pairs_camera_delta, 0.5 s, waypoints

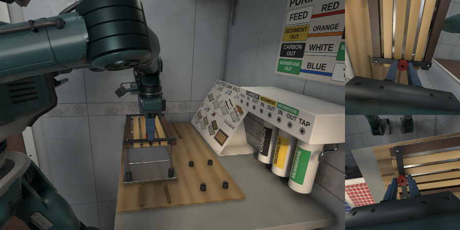R -69 59 642, -3 95 32, -26 -31 91, 27. L -117 -20 886, -2 95 31, -100 0 -6, 25. Base. Camera 432, 3 -95 -31

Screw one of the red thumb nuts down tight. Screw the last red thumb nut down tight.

R: position x=+0 y=+1 z=+0 rotation rx=-1.7 ry=+56.2 rz=+19.6 grip=-27 | L: position x=+0 y=+1 z=+0 rotation rx=-1.0 ry=+59.7 rz=+19.6 grip=-25 | base forward=+0 left=+0 turn_left=+0.0
